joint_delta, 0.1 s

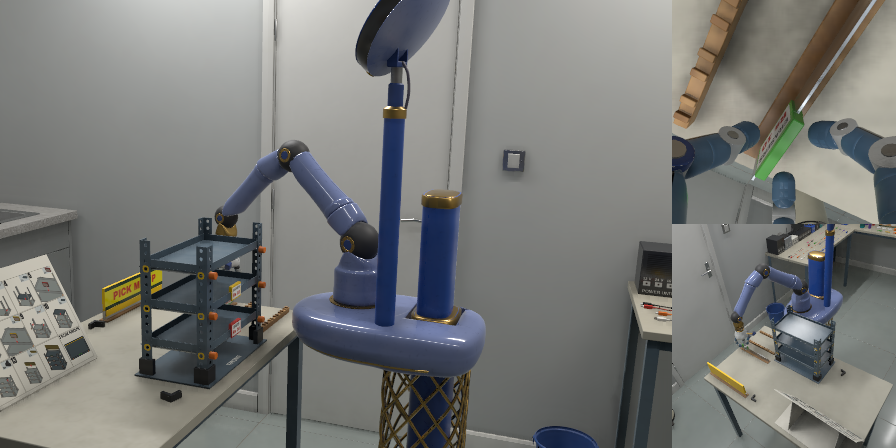R joints 23 45 10 93 -11 43 -10, 548 -137 50, 0 0 -100, 100 3 0, 40, tips 0 -28 147, 24 14 147, -24 14 147. Torso joints 589. Base. Camera -496 1843 738, 32 -93 -20, -94 -33 3

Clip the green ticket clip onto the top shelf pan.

R499503499501499496501499i500500500m501500500
